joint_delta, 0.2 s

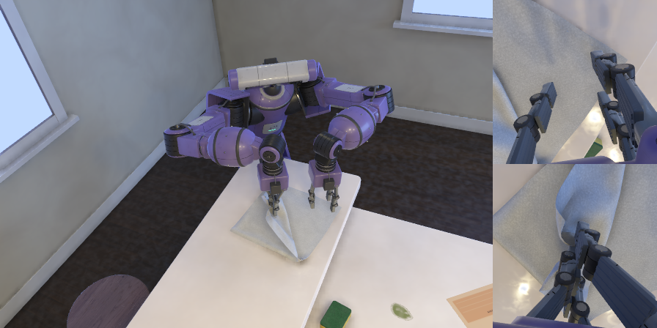R joints 131 76 -82 100 -71 99 -115, 571 -189 75, -1 -5 -100, 21 98 -5, 0. L joints 133 48 -82 83 -69 91 -128, 607 -25 56, -1 -5 -100, 21 98 -5, 52. Torso joints 414. Camera 1471 -482 1111, -73 18 -66, 32 94 -10

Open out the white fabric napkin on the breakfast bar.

L495494499501495493504500
